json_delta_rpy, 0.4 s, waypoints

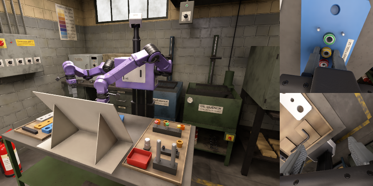R 331 -433 102, -1 0 -100, -52 -85 0, 94. L 489 -53 44, 0 0 -100, -97 -26 0, 31. Base. Camera 1188 419 453, -90 -31 -30, -33 95 -1

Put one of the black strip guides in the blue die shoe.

{"right": {"position": {"x": -0.3, "y": 0.3, "z": 0.4}}, "left": {"position": {"x": -14.1, "y": 135.1, "z": 53.7}, "rotation": {"roll": 0.0, "pitch": 0.2, "yaw": 4.2}}, "base": {"forward": 0.1, "left": 0.0, "turn_left": 0.0}}
